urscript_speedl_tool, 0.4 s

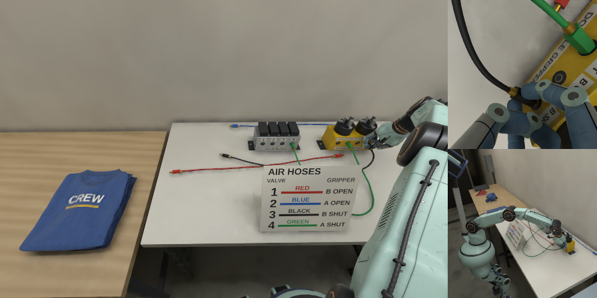R 645 609 572, -3 96 29, -11 -29 95, 19, tips 0 28 100, 12 0 141, -12 -4 140. Base. Camera 670, 0 74 67, 100 0 0

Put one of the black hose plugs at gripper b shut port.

speedl(in_tool([0.001, -0.009, -0.003, 0.00, 0.00, 0.00]), a=5)
rq_move(248)
set_thumb([0.000, 0.000, 0.000])
set_index([0.000, 0.000, 0.000])
set_middle([0.000, 0.000, 0.000])
set_base([0.000, 0.000, 0.000])
